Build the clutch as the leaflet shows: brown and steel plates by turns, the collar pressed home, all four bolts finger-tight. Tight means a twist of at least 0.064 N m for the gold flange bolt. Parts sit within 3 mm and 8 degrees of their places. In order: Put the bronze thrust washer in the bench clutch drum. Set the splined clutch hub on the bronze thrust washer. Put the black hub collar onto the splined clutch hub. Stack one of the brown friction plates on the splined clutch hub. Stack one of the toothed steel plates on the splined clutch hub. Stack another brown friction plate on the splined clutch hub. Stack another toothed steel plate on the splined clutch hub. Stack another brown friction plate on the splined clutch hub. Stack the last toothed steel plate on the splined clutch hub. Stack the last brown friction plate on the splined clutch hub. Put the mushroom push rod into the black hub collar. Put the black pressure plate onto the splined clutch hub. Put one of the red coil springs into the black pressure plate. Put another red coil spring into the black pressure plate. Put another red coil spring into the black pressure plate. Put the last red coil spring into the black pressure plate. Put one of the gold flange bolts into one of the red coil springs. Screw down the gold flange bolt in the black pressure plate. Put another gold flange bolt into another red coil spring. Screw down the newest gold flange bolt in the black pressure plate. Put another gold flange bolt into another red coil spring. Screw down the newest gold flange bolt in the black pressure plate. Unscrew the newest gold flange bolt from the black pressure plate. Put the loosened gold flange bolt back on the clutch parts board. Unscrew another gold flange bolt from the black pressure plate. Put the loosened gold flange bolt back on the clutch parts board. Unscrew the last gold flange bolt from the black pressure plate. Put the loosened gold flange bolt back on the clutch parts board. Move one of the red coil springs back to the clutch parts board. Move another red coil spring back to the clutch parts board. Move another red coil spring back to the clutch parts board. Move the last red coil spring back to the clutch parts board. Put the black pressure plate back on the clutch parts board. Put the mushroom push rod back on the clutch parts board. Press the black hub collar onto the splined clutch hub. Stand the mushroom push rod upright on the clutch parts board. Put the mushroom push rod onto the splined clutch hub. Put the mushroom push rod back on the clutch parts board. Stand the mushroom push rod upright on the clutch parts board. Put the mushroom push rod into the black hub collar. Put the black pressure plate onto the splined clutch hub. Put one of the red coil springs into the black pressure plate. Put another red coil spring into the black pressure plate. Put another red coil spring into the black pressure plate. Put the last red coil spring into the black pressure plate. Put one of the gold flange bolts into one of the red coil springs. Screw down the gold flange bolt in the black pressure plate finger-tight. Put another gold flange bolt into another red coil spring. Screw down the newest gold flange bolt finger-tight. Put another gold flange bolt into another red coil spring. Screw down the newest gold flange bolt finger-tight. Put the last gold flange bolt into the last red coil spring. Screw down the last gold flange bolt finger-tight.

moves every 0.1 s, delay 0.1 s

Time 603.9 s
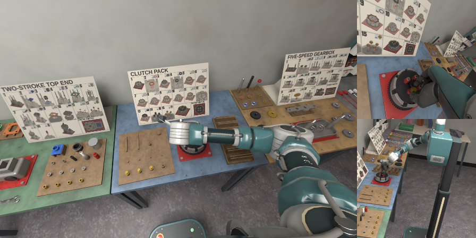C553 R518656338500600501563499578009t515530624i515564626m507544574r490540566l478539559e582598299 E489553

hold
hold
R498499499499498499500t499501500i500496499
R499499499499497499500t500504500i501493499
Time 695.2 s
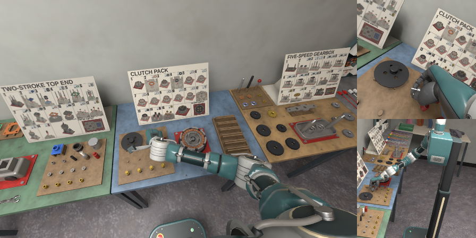C553 R465673342474596510485486598000t516537623i516555624m507544565r490542559l478541553e560622286 E489553

hold
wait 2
Ri500498500
Rt500501500i500499500
R499499499t500499500i500501500
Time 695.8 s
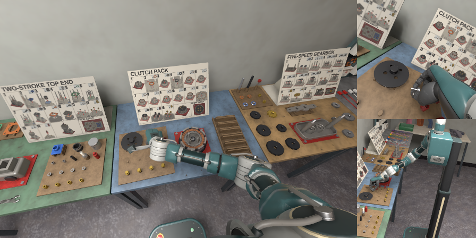C553 R465673342474596510485486598000t516537624i516556625m507545566r490542559l478541553e560622286 E489553

Rt500499500
Rt500498500i500502500
Rt500497500i500503500
Rt500494500i499506500m500500501r500500501l500500501
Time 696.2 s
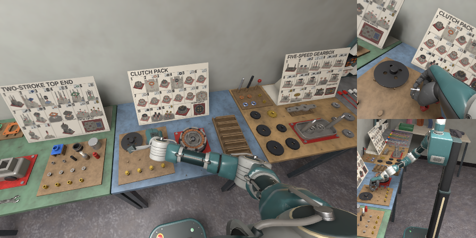C553 R465673342474596510485486598002t516534624i516558624m507545566r490542559l478541553e560622286 E489553

Rt500494500i499507500m500500502r500498503l500499503
Ri499506501r501498504l500499504
Rt499497501m500498505l500500503
Rm499499505r500500502l500500502
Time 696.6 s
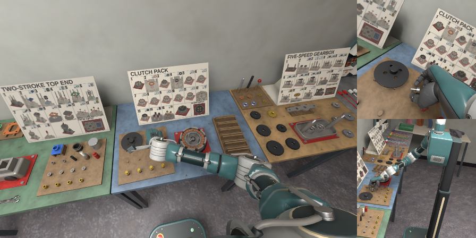C553 R465673342474596510485486598011t516528624i515565625m507544569r490540562l478540557e560622286 E489553

R500499499i500501500m500499504r500500502l500500502
R500498499m500500502r500500502l501499502
R500493499m500500502r500500502l501499502
R500487499
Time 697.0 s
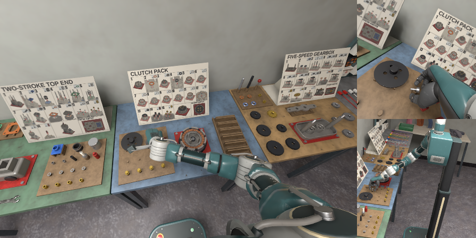C553 R466671342474596510485486598012t515527625i515566625m507543573r490540565l479539559e561621286 E489553

R501479499r500501501
R502474498
R501481498
hold
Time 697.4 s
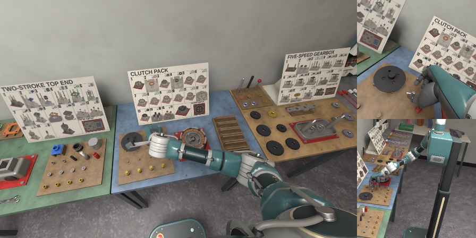C553 R466663341474596510485486598012t515527625i515566625m506543574r490540566l479539560e562620287 E489553

R499499499
hold
R500498499500500499500t500503500i500499500
R511489500499500496500t500505500i500496500
R525479501499500493500e518486511
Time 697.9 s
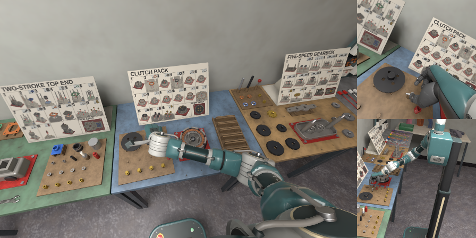C553 R467662341475596509485487598011t515529625i515566625m506543574r490540566l479539560e564619289 E489553

R537479502499500491500i500496500e526482510
R543486502498500491500t501508497i501493498m500500499l500500499e530483505
R545491502498500491500t500501500i500499500m500501500l501500500e531483501
R545492502498500490500t500505499i500496499e531482500
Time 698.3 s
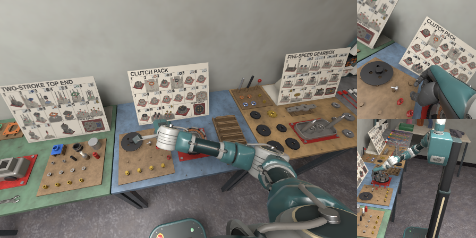C553 R481655342485599508484490598003t515534624i516560625m506543574r490540566l479539559e573613291 E489553

R545491503498500490500t501512496i502489496m500500498r500500497l500500498e530480499
R546492503498501490500t500497501i500501501m500500501r499500500l499500500e530479498
R546492502499501491500m500500501r500500501l500500501
R544493502499500491500t499492502
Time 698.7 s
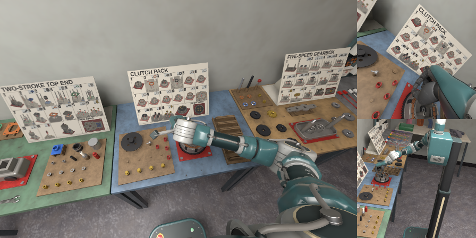C553 R504651343501600505483496598000t516538623i517556624m506544574r490540565l478539559e589603289 E489553

R538499502498500491500r500500501
R530506502498500491500
R517507501499500494500
R505503499
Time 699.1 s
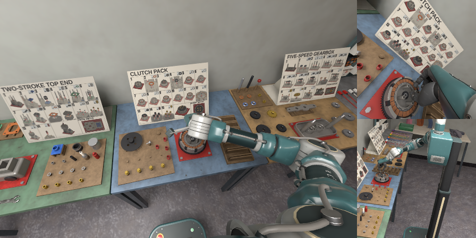C553 R519651344512599502483500599004t515533624i516560626m506544574r490540566l479539560e594599287 E489553

hold
hold
R500514498
R500527498
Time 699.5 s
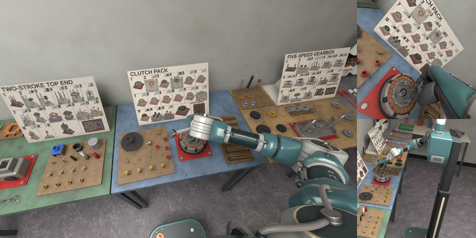C553 R521652344514599503483500598004t515533624i516560626m506544574r490540566l479539560e595598287 E489553

R500528498
R499519499e498504498
R499509499
hold
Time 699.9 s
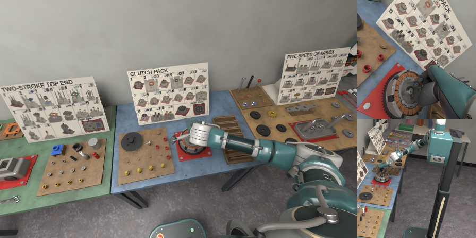C553 R521663344514599502483500598004t515533624i516560626m506544574r490540566l479539560e594602285 E489553

hold
R499500499
R499501499
R499502499
R499503499
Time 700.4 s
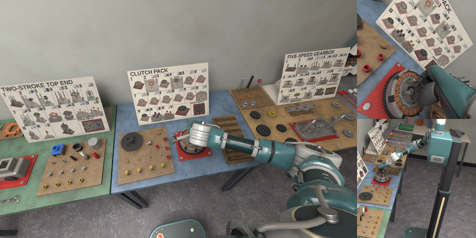C553 R521663344514599502483500599004t515533624i516560626m506544574r490540566l479539560e594602285 E489553

R499503499
R499503499
R500503499
R500503498
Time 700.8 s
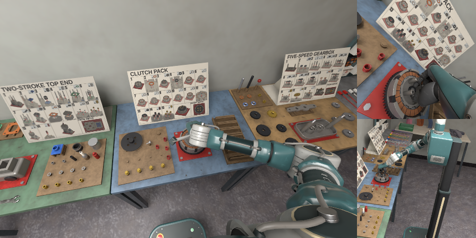C553 R521665344514599502483500598004t515533624i516560626m506544574r490540566l479539560e593602285 E489553

R500504498
Ri499501500
hold
R500500499
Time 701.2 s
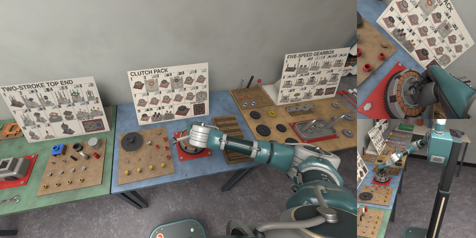C553 R521665344514599503483500598004t514533624i515561626m506544574r490540566l479539560e593603285 E489553

hold
Rt501499501
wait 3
R500500499t501495500i499504500
R500499499t501492500i499505500
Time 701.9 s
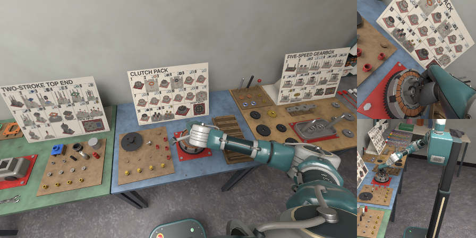C553 R521665344514599502483500598004t515533625i515561626m506544574r490540566l479539560e593603285 E489553

Rt501492500i500505500
R499497499
R499492498t499500500i500501500
R499486499
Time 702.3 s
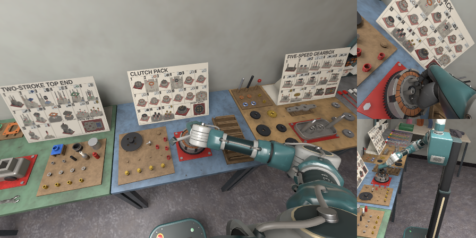C553 R521664344514599502483500599015t516525625i515566626m506544574r490540566l479539560e594602285 E489553

R499479499
R497474499500500501500t500501500
R486475498498500507500
R473481498497499514500
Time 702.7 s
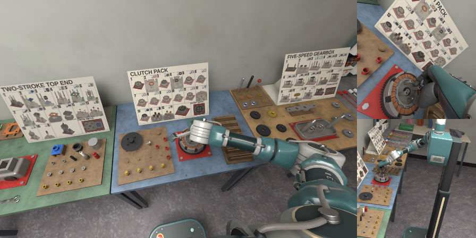C553 R521656344513599503483500599014t515526625i515566626m506544574r490540566l479539560e595600286 E489553

R462491499496498517500
R457501498496498517500e487510504
R456506498496498517500
R456506498496498517500
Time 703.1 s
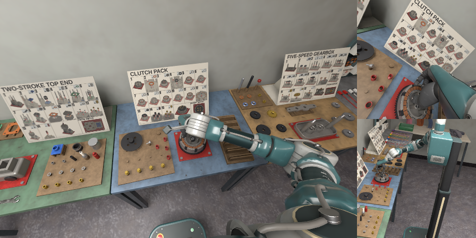C553 R503653344488599497480501598013t515527625i515566626m506544574r490540566l479539560e589604288 E489553

R456506498496498518500
R456506498497498518500
R456507498497499517500
R457509497497499517500e479514499
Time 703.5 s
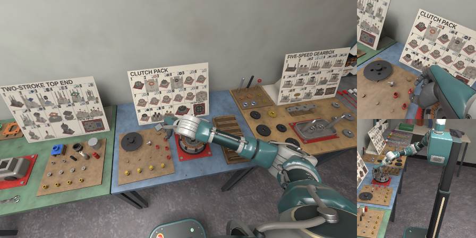C553 R483655344463592491477501597013t515527625i515566626m506544574r490540566l479539560e580611287 E489553

R464513498497498516500e484512497
R474516499497498514500
R487512498498499509500
R496505498500500503500
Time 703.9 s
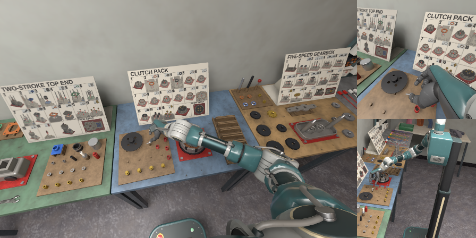C553 R469660343444581485475500597013t515527625i515566626m506544574r490540566l479539560e575616286 E489553

hold
hold
R501506500
R502512500
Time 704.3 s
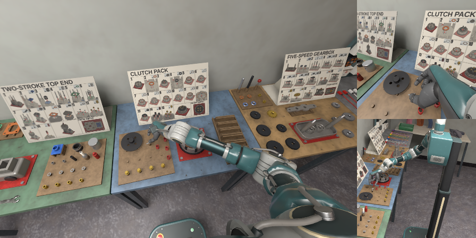C553 R469661343443581486475500597013t515527625i515566626m506544574r490540566l479539560e574616286 E489553

R502514500
R501512499
R501507499
hold
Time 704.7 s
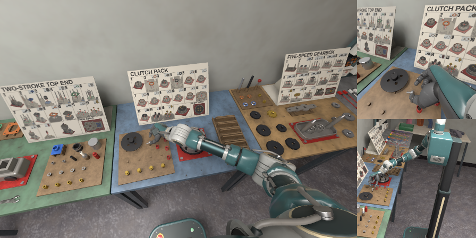C553 R469666344443581486475500597013t515527625i515566626m506544574r490540566l479539560e574617285 E489553

hold
R499500499
hold
R498503498500499500500
R497506498500498500500
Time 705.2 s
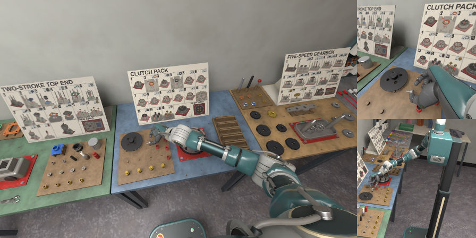C553 R470668344443581485475500597013t515527625i515566626m506544574r490540566l479539560e574617285 E489553

R496508498500497500500
R496508498
R498505498500499500500
R499501498
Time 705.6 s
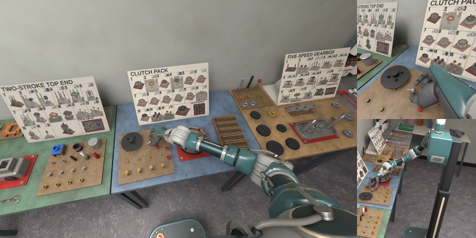C553 R468671343443581483472500596013t515527625i515566626m506544574r490540566l479539560e573617285 E489553

hold
hold
Rt500504500i500497500
Rt500506500i500495500
Rt500506500i500494500
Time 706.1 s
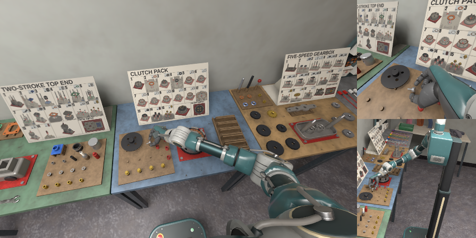C553 R469671343443581483472500596011t515529625i515565626m506544574r490540566l479539560e573617286 E489553

Rt500506500i501494500
Rt500505500i501494500
Rt500502499i500498499
Rt501506498i501494498m500500499r500500499l500500499
